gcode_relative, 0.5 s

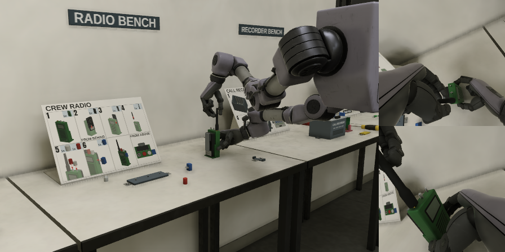R 678 104 844, -14 85 -50, 99 17 1, 54, tips 15 13 124, 24 82 126, 5 81 125, -12 43 55, -28 40 51. L 659 103 995, -29 -19 -94, -78 -52 35, 15, tips 15 -32 124, 22 -62 125, 5 -62 125, -11 -40 66, -27 -37 59. Base. Camera -640 875 1229, 88 -43 -19, -44 -90 -1

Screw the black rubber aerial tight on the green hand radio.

T1 G91 G1 X0.0 Y0.0 Z0.0 A0.0 B0.0 C0.0 S38.9
T1 M100 (index) 1.0 -0.1 -0.2
T2 G91 G1 X-0.9 Y2.1 Z0.2 A0.7 B-0.1 C54.9 S14.8
